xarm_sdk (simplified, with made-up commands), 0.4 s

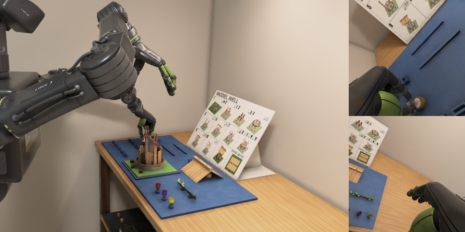R 426 9 393, 0 0 -100, 100 0 0, 96, tips 15 -12 123, 21 106 124, 4 106 125, -13 107 122, -28 104 102. L 464 608 60, -13 18 -97, -95 -29 8, 3, tips 15 -33 124, 16 -59 126, 7 -44 72, -10 -40 64, -21 -39 57. Base. Camera 330 -1023 601, 16 95 -26, 99 -15 4
right.set_servo_cartesian([426.4, 8.8, 392.5, -179.9, 0.1, 90.0])
right.set_gripper_position(850)
right.move_thumb(15.0, -11.9, 123.1)
right.move_index(21.1, 105.6, 124.2)
right.move_middle(4.0, 106.2, 125.3)
right.move_ring(-12.5, 106.7, 121.6)
right.move_little(-28.1, 104.4, 102.2)
left.set_servo_cartesian([463.8, 607.8, 59.5, 175.5, 12.1, -74.1])
left.set_gripper_position(27)
left.move_thumb(15.2, -33.5, 124.3)
left.move_index(15.6, -59.1, 125.6)
left.move_middle(6.7, -43.9, 71.6)
left.move_ring(-9.5, -40.5, 63.5)
left.move_little(-21.4, -38.9, 57.5)
base.move(0.0, 0.0, 0.0)

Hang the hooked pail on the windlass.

right.set_servo_cartesian([426.4, 8.7, 392.5, -179.9, 0.1, 90.0])
right.move_thumb(14.9, -11.9, 123.1)
left.set_servo_cartesian([464.1, 608.0, 63.8, 175.5, 12.1, -74.1])
left.set_gripper_position(2)
left.move_thumb(15.2, -37.4, 123.2)
left.move_index(15.8, -55.5, 124.5)
left.move_middle(6.7, -43.9, 69.5)
left.move_ring(-9.6, -40.5, 63.1)
left.move_little(-21.4, -39.9, 56.2)
base.move(0.0, -0.1, 0.0)
